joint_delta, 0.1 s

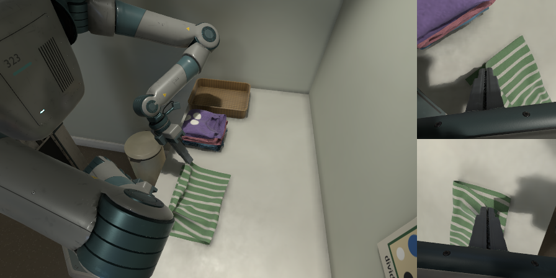R joints 86 14 -147 139 -164 89 60, 429 -133 53, 58 2 -82, -82 3 -57, 2. L joints 69 29 -118 137 20 -89 3, 435 100 52, 49 -8 -87, 77 -43 47, 2. Torso joints 777. Base. Camera 623 -424 772, -14 66 -74, 98 19 -1

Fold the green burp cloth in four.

R504502501503502500499499 L504500503501505500499498 B500500500
